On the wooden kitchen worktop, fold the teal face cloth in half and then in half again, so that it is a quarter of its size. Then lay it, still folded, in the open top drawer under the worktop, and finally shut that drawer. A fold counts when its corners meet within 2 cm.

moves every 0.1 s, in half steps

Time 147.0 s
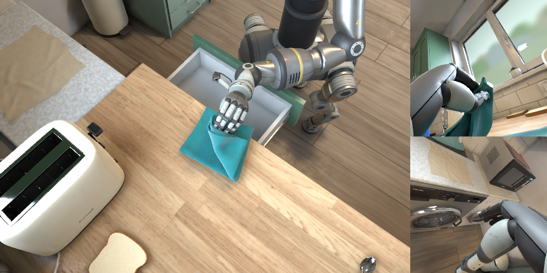C564 R460645485500600500400499492081t513490603i518589604m503589605r489590602l476588586e489601567 L499677343450530419493592539000t522458601i518448606m505460602r489459602l477456592e595685410

L476510513496508476500
L474508515495508475500
L472508515495510475500
L472508515496510476500l500501500e498488480
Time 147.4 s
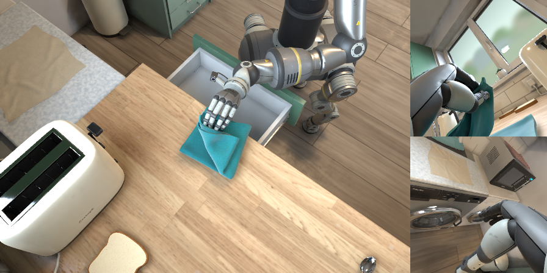C564 R460645485500600500400499492081t513490603i518589604m503589605r489590602l476588586e489601567 L493679346451537421512593535000t522458601i518448606m505460602r489459602l477456592e595683408

L476508513498508480500e497488482
L477508512499508483500
L478508510500506484500
L481510510502504488500
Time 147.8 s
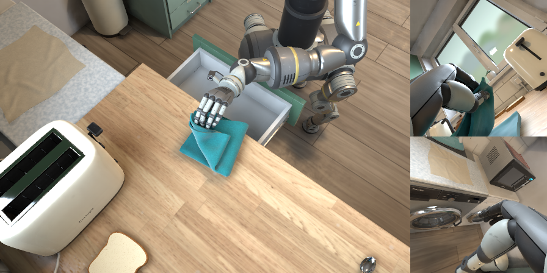C564 R460645485499600500400499492081t513490603i518589604m503589605r489590602l476588586e489601567 L488681348452542423525591534000t522458601i518448606m505461601r489459602l477457592e594681405

L487510513502502494500
L493510515504500495500
L499508520504500498500
L505508525504500501500
